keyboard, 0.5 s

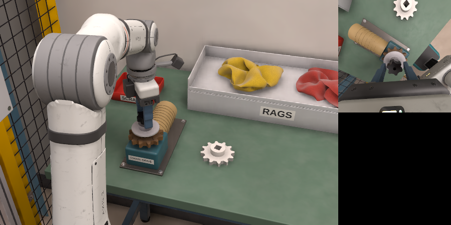R -71 620 826, 0 100 0, 35 0 -94, 49. Camera 1612, -1 59 81, 100 2 0

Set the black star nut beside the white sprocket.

> e64
